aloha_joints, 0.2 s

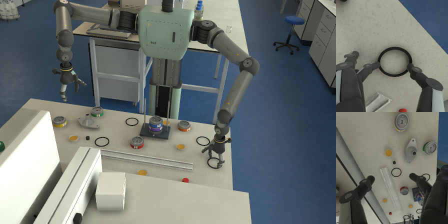R joints 124 63 -132 103 -77 13 -44, 482 -426 310, -2 0 -100, -98 18 2, 80, tips 0 -50 145, 23 103 129, 0 48 146, -23 103 129. L joints 78 49 -124 80 -47 0 -21, 493 391 21, -2 0 -100, 81 59 -2, 61, tips 0 44 145, 23 -79 144, 0 -35 146, -23 -85 142. Torso joints 881. Base. Camera 1697 246 1162, -81 -9 -58, -16 98 7
[1.364, 0.850, -2.164, 1.394, -0.823, -0.004, -0.363, 0.49, 0.000, 0.044, 0.145, 0.023, -0.079, 0.144, 0.000, -0.035, 0.146, -0.023, -0.085, 0.142, 2.169, 1.106, -2.299, 1.802, -1.353, 0.221, -0.771, 0.64, 0.000, -0.050, 0.145, 0.023, 0.103, 0.129, 0.000, 0.048, 0.146, -0.023, 0.103, 0.129, 0.881, 0.000, 0.000, 0.000]

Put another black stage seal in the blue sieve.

[1.391, 0.877, -2.156, 1.448, -0.844, -0.021, -0.351, 0.37, 0.000, 0.036, 0.144, 0.023, -0.079, 0.144, 0.000, -0.020, 0.143, -0.023, -0.084, 0.142, 2.171, 1.108, -2.299, 1.804, -1.353, 0.220, -0.771, 0.64, 0.000, -0.050, 0.145, 0.023, 0.102, 0.130, 0.000, 0.048, 0.147, -0.023, 0.102, 0.129, 0.881, 0.000, 0.000, 0.000]
